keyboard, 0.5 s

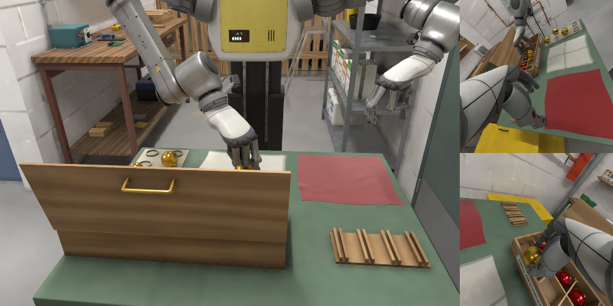R 24 405 695, 14 99 3, 53 -5 -85, 29, tips 13 19 134, 17 78 135, 7 49 68, -11 47 60. L 370 337 805, 0 100 0, 93 0 36, 68, tips 12 -9 134, 26 -93 136, 7 -93 135, -11 -44 71. Base. Camera 539, -1 47 88, 100 3 0

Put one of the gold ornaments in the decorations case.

R> d34 f38 s46 i1 e2 l1 x15
